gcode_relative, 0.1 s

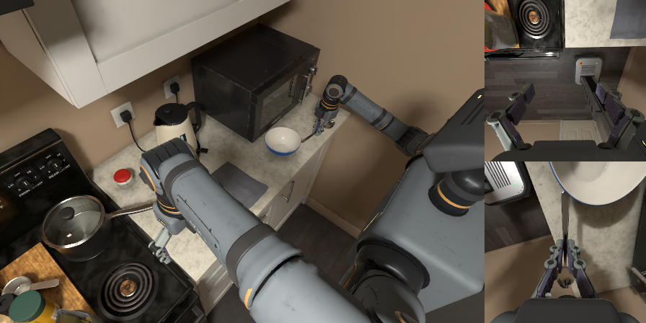R 460 -405 997, 6 0 -100, 96 -28 6, 7. L 402 337 1278, 0 0 -100, 0 -100 0, 106. Camera 181 463 1816, 38 -50 -78, -76 -65 4

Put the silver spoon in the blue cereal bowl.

T1 G91 G1 X-2.4 Y2.6 Z6.3 A-0.5 B-0.1 C-3.6 S0.0
T2 G91 G1 X0.0 Y0.1 Z0.0
